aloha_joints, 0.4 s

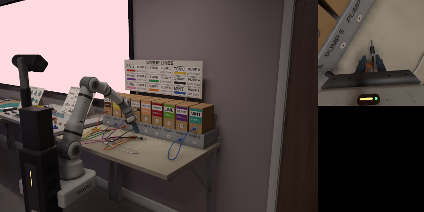R joints 5 22 102 -29 48 80, 607 -133 67, 16 -38 -91, -92 -40 0, 27. Torso joints 340. Base. Camera -1031 -1123 639, 88 43 -20, 44 -90 0
[0.094, 0.385, 1.782, -0.515, 0.829, 1.390, 0.25, 0.340, 0.000, 0.000, 0.000]

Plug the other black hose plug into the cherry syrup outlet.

[0.104, 0.393, 1.789, -0.520, 0.810, 1.390, 0.25, 0.340, 0.000, 0.000, 0.000]
